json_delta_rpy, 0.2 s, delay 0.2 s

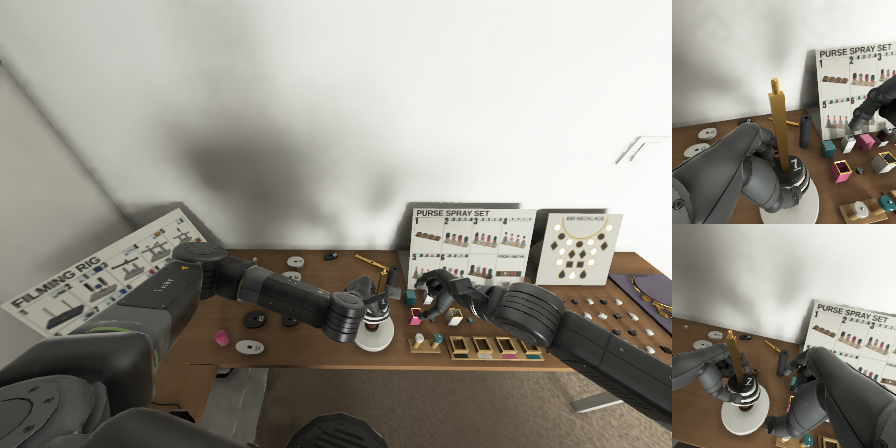R 400 -102 1001, -6 46 -89, 99 12 0, 43, tips 15 7 125, 15 86 125, 7 44 74, -10 40 66, -22 39 59. L 411 -5 927, 20 -49 -85, -92 -39 0, 33, tips 15 -13 124, 15 -79 125, 6 -43 72, -10 -40 63, -22 -40 56. Base. Head 15 42. Camera 73 21 1495, 72 20 -66, 26 -97 0

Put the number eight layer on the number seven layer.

{"left": {"position": {"x": -9.4, "y": 22.4, "z": 13.8}, "rotation": {"roll": 0.1, "pitch": 0.1, "yaw": 1.0}, "grip": 0.35, "little": {"little_x": 0.8, "little_y": 0.1, "little_z": 1.6}}}
